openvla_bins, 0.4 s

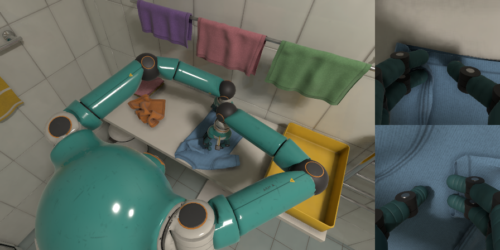R 115 91 908, -7 56 82, -99 -16 2, 19, tips 0 -19 146, 12 18 147, -12 18 147. L 167 -63 1022, 10 29 95, 84 48 -23, 19, tips 0 19 145, 12 -17 146, -12 -18 147. Base. Camera 1667, -2 -61 -79

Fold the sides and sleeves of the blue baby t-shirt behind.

141 130 117 126 129 125 43 128 128 128 128 129 128 128 129 128 133 128 118 125 139 122 44 128 129 128 128 126 128 128 127 128 128 128 128
